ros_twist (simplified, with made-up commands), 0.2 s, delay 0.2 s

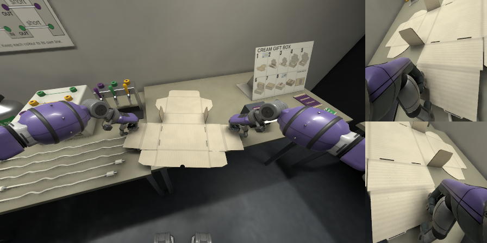R 519 -267 -2, -10 -10 -99, 70 70 -14, 5, tips 13 14 108, 19 33 78, 5 34 78, -9 31 73. L 529 258 -3, -9 10 -99, -67 73 14, 4, tips 13 -14 108, 19 -32 79, 5 -34 78, -9 -31 73. Base. Head 0 50. Camera 160 0 520, 64 0 -77, 0 -100 0

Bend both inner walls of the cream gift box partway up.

right_twist: {linear: {x: 0.004, y: 0.040, z: 0.092}, angular: {x: 0.00, y: 0.00, z: 0.00}}
right_gripper: {position: 0.003}
right_thumb: {thumb_x: 0.000, thumb_y: 0.000, thumb_z: 0.000}
right_index: {index_x: 0.000, index_y: 0.000, index_z: 0.000}
right_middle: {middle_x: 0.000, middle_y: 0.000, middle_z: 0.000}
right_ring: {ring_x: 0.000, ring_y: 0.000, ring_z: 0.000}
left_twist: {linear: {x: -0.001, y: -0.040, z: 0.094}, angular: {x: 0.00, y: 0.00, z: 0.00}}
left_gripper: {position: 0.003}
left_thumb: {thumb_x: 0.000, thumb_y: 0.000, thumb_z: 0.000}
left_index: {index_x: 0.000, index_y: 0.000, index_z: 0.000}
left_middle: {middle_x: 0.000, middle_y: 0.000, middle_z: 0.000}
left_ring: {ring_x: 0.000, ring_y: 0.000, ring_z: 0.000}
cmd_vel: {linear: {x: 0.000, y: 0.000}, angular: {z: 0.00}}
head: {pan: 0.00, tilt: 0.00}
